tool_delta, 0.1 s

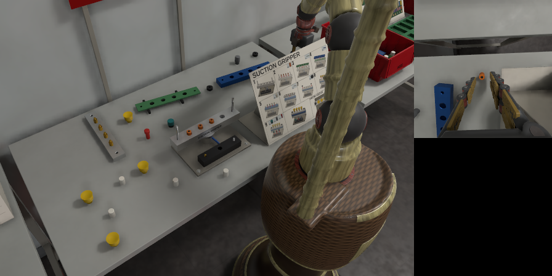R 408 949 1362, 1 100 0, 59 0 -80, 37. Base. Camera 1018, -1 72 69, 100 1 0

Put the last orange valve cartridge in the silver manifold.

R499500503500500500491 B500500500
